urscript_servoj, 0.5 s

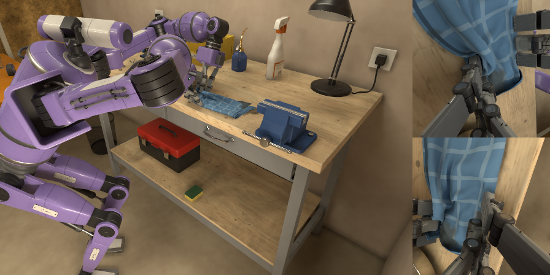R joints 144 61 -84 126 -94 67 147, 529 81 919, 33 33 -88, -63 -62 -47, 0. L joints 126 80 -71 98 123 -97 6, 564 161 929, -26 -25 -93, -66 -66 36, 0. Torso joints 235. Camera 517 -917 1397, 5 83 -55, 100 -6 0
servoj([2.5097, 1.0579, -1.4587, 2.1964, -1.6332, 1.1657, 2.5617]) # right
rq_move(255) # right
servoj([2.2048, 1.3986, -1.2437, 1.7095, 2.1491, -1.6900, 0.0969]) # left
rq_move(255) # left
set_torso([0.235])

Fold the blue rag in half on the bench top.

servoj([2.1873, 1.3991, -1.2423, 1.7183, 2.1586, -1.6752, 0.0965]) # left
